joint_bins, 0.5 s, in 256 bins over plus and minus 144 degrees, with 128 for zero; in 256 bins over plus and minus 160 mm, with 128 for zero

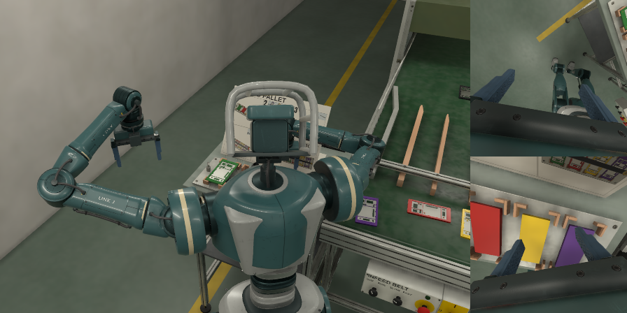R joints 71 48 -72 106 -102 97 70, 450 -215 87, 1 -1 -100, -26 -97 0, 87. L joints 132 67 -98 113 -61 111 -129, 343 304 331, -1 0 -100, 0 -100 0, 110. Torso joints 455. Base. Camera -735 284 1121, 77 -20 -60, -26 -96 -1

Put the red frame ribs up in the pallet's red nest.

123 151 130 138 131 122 100 201 128 128 128 128 128 128 128 255 128 128 128 128
